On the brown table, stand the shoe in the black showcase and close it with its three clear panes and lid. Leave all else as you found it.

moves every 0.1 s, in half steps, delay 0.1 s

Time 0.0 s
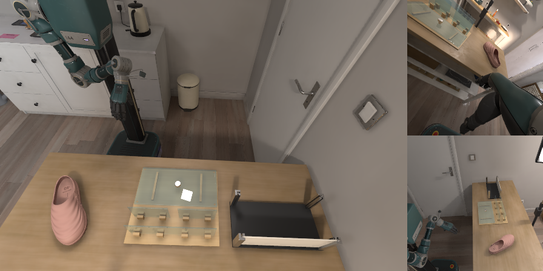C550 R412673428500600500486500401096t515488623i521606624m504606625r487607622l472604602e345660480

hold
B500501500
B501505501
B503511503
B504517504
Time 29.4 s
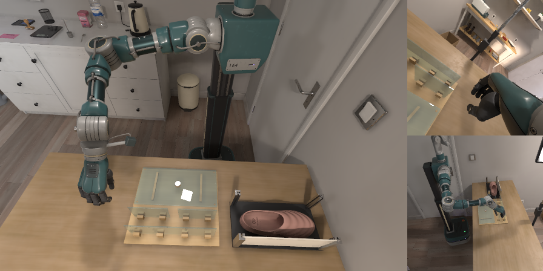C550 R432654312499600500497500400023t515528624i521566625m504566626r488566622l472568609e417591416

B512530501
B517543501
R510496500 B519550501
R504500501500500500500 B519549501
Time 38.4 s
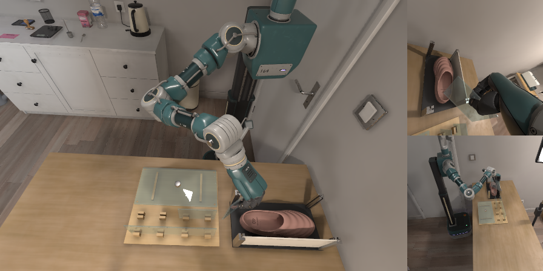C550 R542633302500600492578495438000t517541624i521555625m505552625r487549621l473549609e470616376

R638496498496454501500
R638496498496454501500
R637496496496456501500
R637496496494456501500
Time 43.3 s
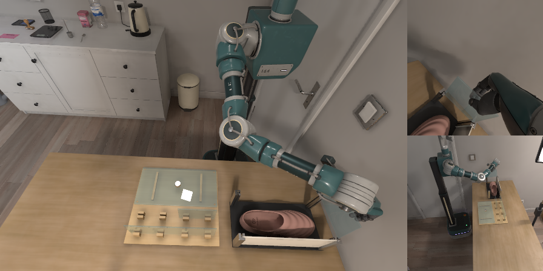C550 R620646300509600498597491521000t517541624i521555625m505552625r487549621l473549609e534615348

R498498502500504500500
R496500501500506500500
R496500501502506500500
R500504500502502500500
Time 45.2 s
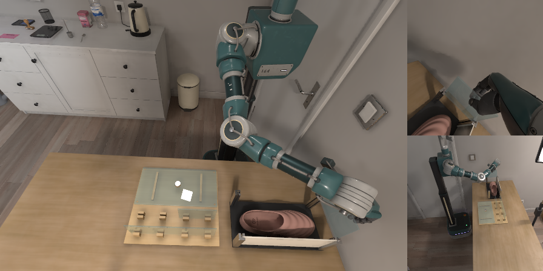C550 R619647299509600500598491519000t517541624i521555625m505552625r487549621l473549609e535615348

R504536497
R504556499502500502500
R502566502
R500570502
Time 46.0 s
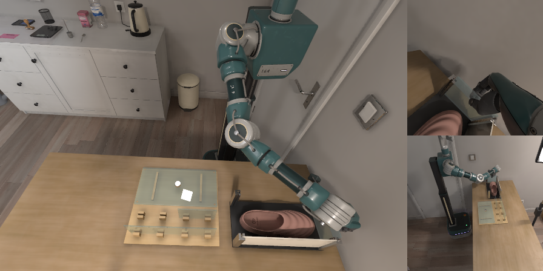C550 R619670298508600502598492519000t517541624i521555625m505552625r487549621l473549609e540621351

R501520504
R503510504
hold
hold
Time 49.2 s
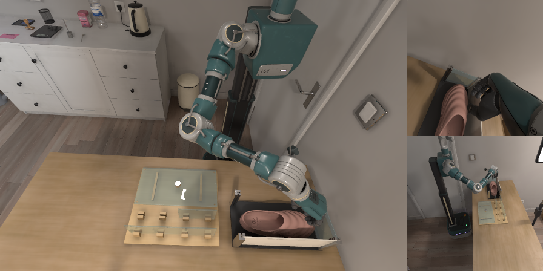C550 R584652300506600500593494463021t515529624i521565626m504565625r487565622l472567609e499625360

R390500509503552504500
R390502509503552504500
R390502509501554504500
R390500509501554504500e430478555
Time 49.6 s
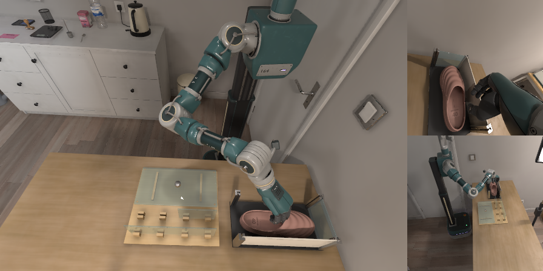C550 R560652301505600499572496430021t515529624i521565626m504565625r487565622l472567609e481625372

R390500509503552504500
R390500509503552504500
R390500509503552504500
R390500509503552504500
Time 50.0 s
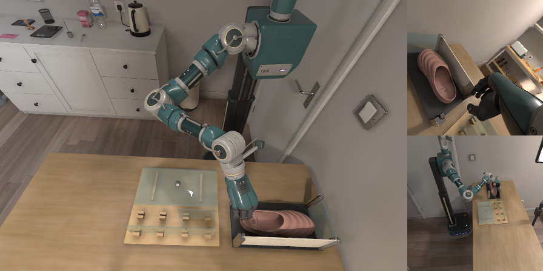C550 R536652303502600499540498408021t515529624i521565626m504565625r487565622l472567609e468620383

R394502508503550504500
R404508509500542502500
R418516506500532502500
R442522506500518502500
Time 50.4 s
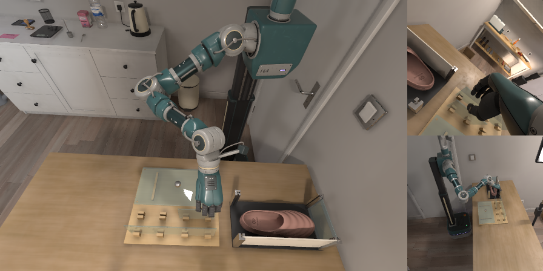C550 R513653304501600500505500400021t515529624i521565626m504565625r487565622l472567609e459614393

R464522504500508502500
R484516503
hold
hold
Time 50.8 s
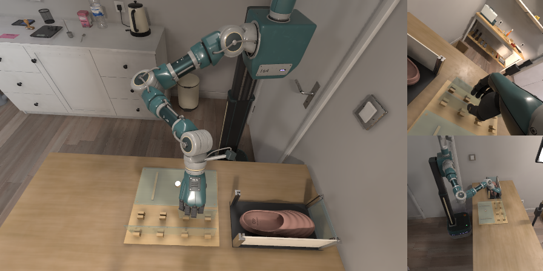C550 R504658304501600500496500400021t515529624i521565626m504565625r487565622l472567609e456611397

R503498504
hold
hold
hold
R503514504
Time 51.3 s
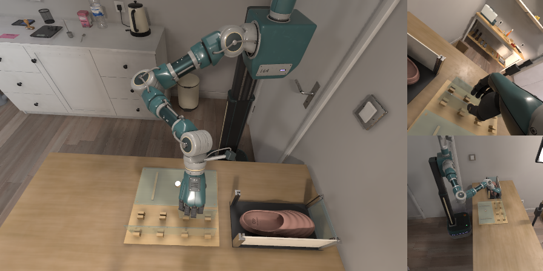C550 R504658304500600500496500400021t515529624i521565626m504565625r487565622l472567609e456611397

R505530503500498500500
R505546503
R502552502498498502500
R502552502
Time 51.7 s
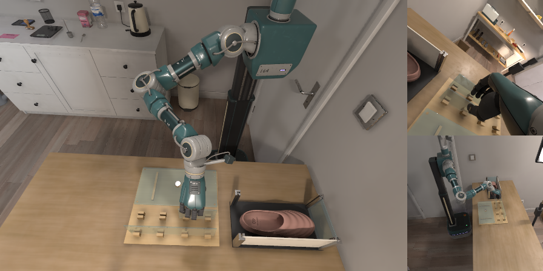C550 R504665305500600501497501400021t515529624i521565626m504565625r487565622l472567609e457613398

R502546502
R503538504
R503530504
R500514502
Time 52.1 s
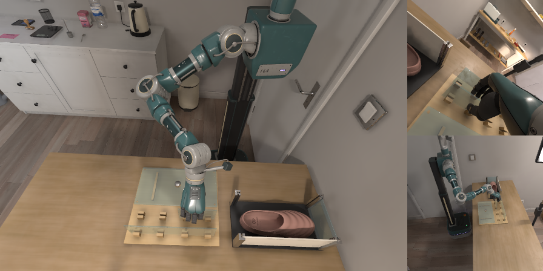C550 R504674305500600500498500400021t515529624i521565626m504565625r487565622l472567609e459618399

R502504502
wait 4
R502496502
hold
hold
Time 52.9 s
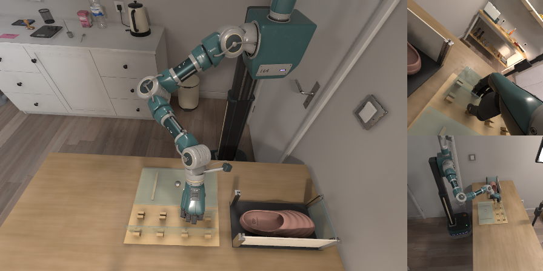C550 R504676304500600500498500400021t515529624i521565626m504565625r487565622l472567609e459619399

hold
Rt500505500i500493500m500495500r500495500l500495500
hold
Rt500505500i500493499m500495500r500495500
Rt500504500i500493499m500494500r500495500l500496500
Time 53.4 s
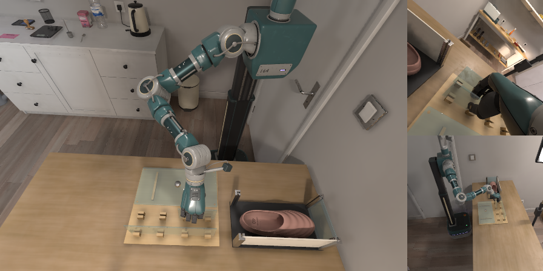C550 R504676304500600500498500400012t515533624i521559626m504561625r487561622l472563609e459619399

Rt499504500i500494500m500495500r500495500l500496500
Rt499504500i500495500m500494500r500494500l500496500
Rt500505500i500496500m500494500r501494500l500496500
Rt501507498i500495498m500498499r501493500l500493500
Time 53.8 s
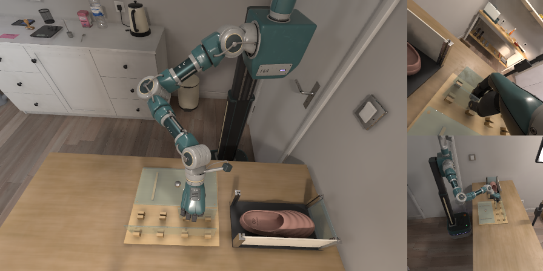C550 R504676304500600500498500400002t515536625i521553626m504554626r487554622l472558609e459619399

Rt503522491i499487494m501496497l500493500
Rt505535481i498481490m501493495r501495497
Rt505538478i498479489m501492495r501493496
Ri498478489m500491495l501498500
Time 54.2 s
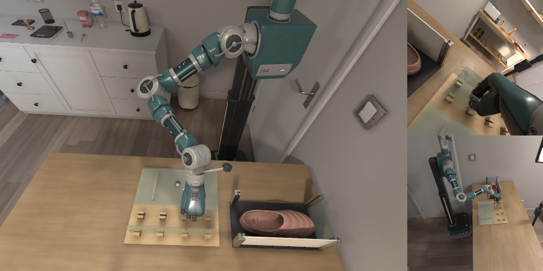C550 R504676304499600500498500400000t516539624i522552625m505552624r488552622l472552609e459619399

R502498502r501494497
Ri497477489m500491496
Rl502497499
hold
hold
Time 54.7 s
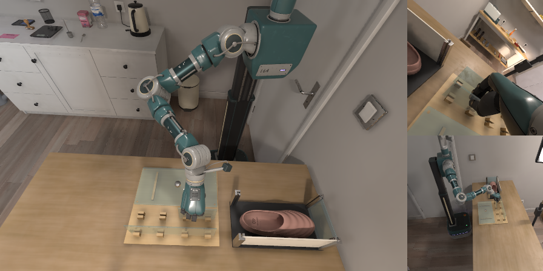C550 R504676304500600500498500400000t515539624i522551626m504552625r488552622l472551609e459619399

hold
hold
hold
hold
Rt506537479m501492496l501498499
hold
hold
hold
Rt505537479
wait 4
R502480502
R502458502
R500440502
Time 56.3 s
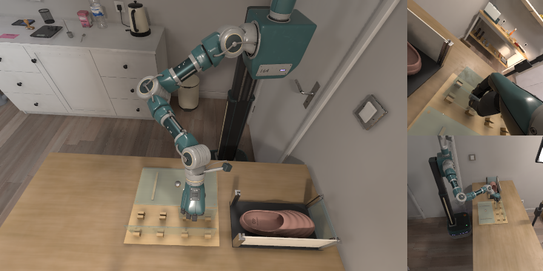C550 R504675304500600500498500400000t516539624i522551626m505552625r488552622l473551609e459618399

R500428502500502500500
R500410502e484458489
R502392502t505536479
R504380501500504500500r500497498
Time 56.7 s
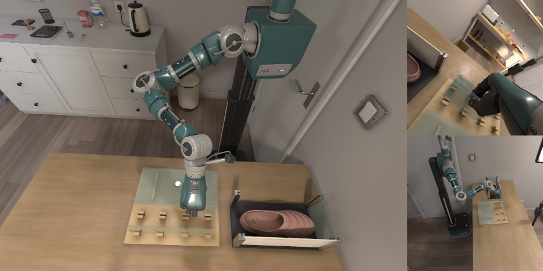C550 R504660304500600500497500400000t517539624i522552626m505551625r488550621l473549609e456612397

R510382500502510502500t504536479
R520410501503526504500t503536480
R530446499503540504500t502536480r501497499
R536476498503548504500
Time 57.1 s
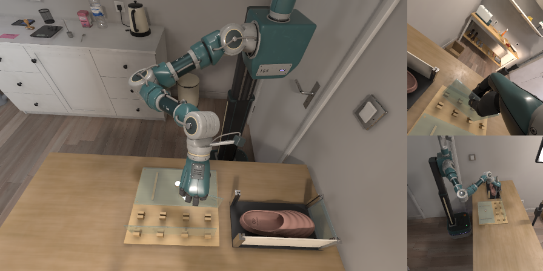C550 R506637304499600501488501401000t517540624i522553626m505551625r488550621l473549609e457608391

R536490496503550506500
R536496496503552506500
R536498498503550506500
R534498498503544506500e552508446
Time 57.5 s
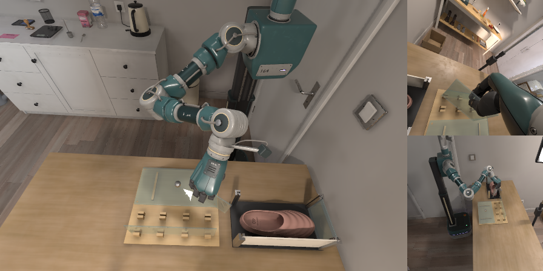C550 R512633303497600503454502411000t517540624i522553626m505551625r488550621l473549609e469615377

R532498498501538506500e521456448
R530496499501536506500e497406448
R524496500503538504500e497384448
R524496500503540504500e512386449
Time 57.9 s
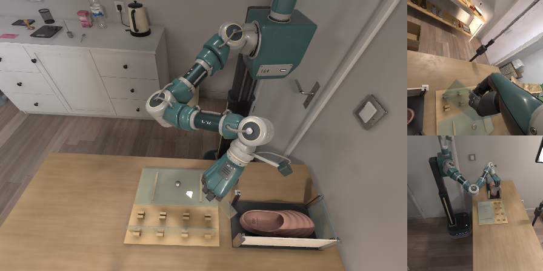C550 R519633303494600506430500428000t517540624i522553626m505551625r488550621l473549609e475607366

R528498499503544504500e530394448
R534496498503548504500e548400447
R534494496503550504500e557412452
R534494496503548506500
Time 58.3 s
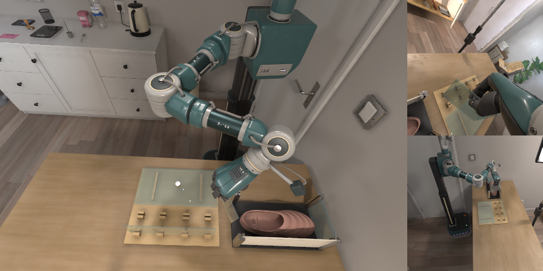C550 R525633302494599510411499454000t517540624i522553626m505551625r488550621l473549609e481584355

R534496498503542506500
R538498499501532504500e558458472
R542500499500520502500e555462476
R546502498e548476482
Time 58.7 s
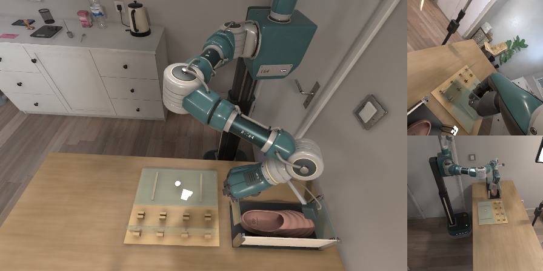C550 R532632301494599513401496483000t517540624i522553626m505551625r488550621l473549609e493573347

R538510499e534488488
R524516500e525492492
R513520502e515496495
R505518503e511498496
